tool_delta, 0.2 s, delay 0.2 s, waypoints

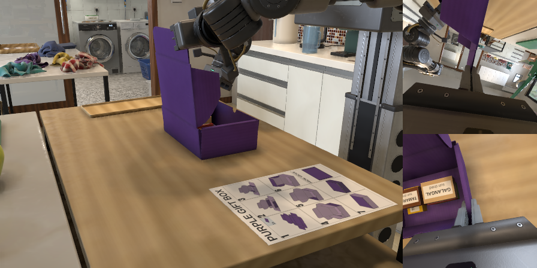R 5 298 1068, -43 88 -21, -45 0 89, 9. L -35 86 825, -41 26 87, -89 10 -45, 2. Base. Camera 351, 0 33 94, 100 0 0

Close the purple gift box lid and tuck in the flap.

R496500507500499500491 L506483504489500543498 B500500500
